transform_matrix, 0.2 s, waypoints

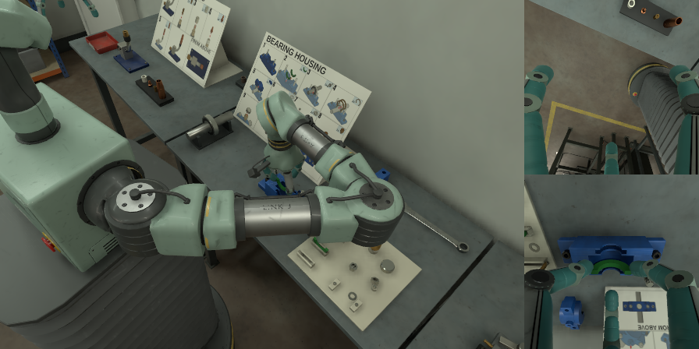R 419 -241 96, 15 -4 -99, 66 75 7, 45, tips 0 -34 146, 28 17 147, -22 13 145. L 379 556 324, 0 0 -100, 65 -76 0, 142, tips 0 82 147, 71 -41 147, -71 -41 147. Base. Camera -93 -565 792, 52 41 -75, 62 -78 0
right matrix: -0.738 0.659 0.149 0.419 0.661 0.749 -0.042 -0.241 -0.139 0.067 -0.988 0.096; gripper: 0.045; thumb: 0.000 -0.034 0.146; index: 0.028 0.017 0.147; middle: -0.022 0.013 0.145
left matrix: 0.760 0.650 -0.002 0.379 0.650 -0.760 -0.003 0.556 -0.004 0.001 -1.000 0.324; gripper: 0.142; thumb: 0.000 0.082 0.147; index: 0.071 -0.041 0.147; middle: -0.071 -0.041 0.147
base: 0.000 0.000 0.000

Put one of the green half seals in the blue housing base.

right matrix: -0.738 0.657 0.154 0.420 0.660 0.750 -0.037 -0.240 -0.140 0.074 -0.987 0.077; gripper: 0.030; thumb: 0.000 -0.028 0.145; index: 0.024 0.009 0.145; middle: -0.021 0.012 0.144
left matrix: 0.760 0.650 -0.001 0.379 0.650 -0.760 -0.003 0.555 -0.003 0.001 -1.000 0.324
